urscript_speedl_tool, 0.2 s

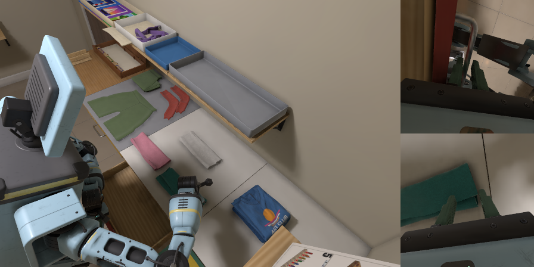R 12 997 458, 16 98 14, 64 0 -77, 46. L -457 1140 388, -10 96 -25, -74 -24 -62, 17. Base. Camera 1831, 3 75 66, 100 -3 0

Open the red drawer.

speedl(in_tool([0.000, 0.000, 0.000, 0.00, 0.00, 0.00]), a=5) # right
rq_move(149) # right
speedl(in_tool([0.000, -0.003, -0.021, -0.01, 0.01, -0.01]), a=5) # left
rq_move(216) # left
set_base([0.000, 0.000, 0.00])
